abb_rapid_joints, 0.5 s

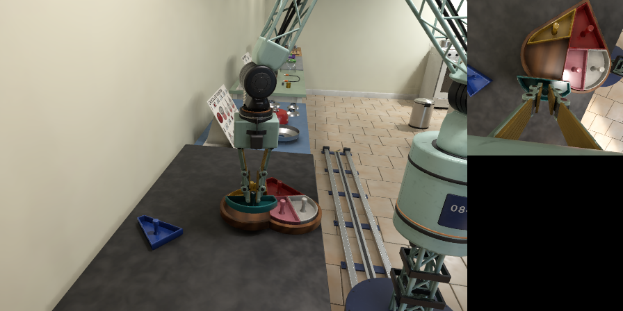R joints 69 41 114 1 25 98, 279 -649 135, 0 1 -100, -20 98 0, 16. Torso joints 227. Base. Camera 1123 -543 646, -89 -18 -42, -20 98 1
MoveAbsJ [69.1,40.5,114.5,0.7,25.2,98.4], vmax, fine, tool0;
g_MoveTo 16.2;
Set_torso [227.4];
Set_base [0.0,0.0,0.0];

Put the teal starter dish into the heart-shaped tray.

MoveAbsJ [72.4,42.1,113.6,-0.4,24.1,113.7], vmax, fine, tool0;
g_MoveTo 0.4;
Set_base [0.1,0.0,0.0];
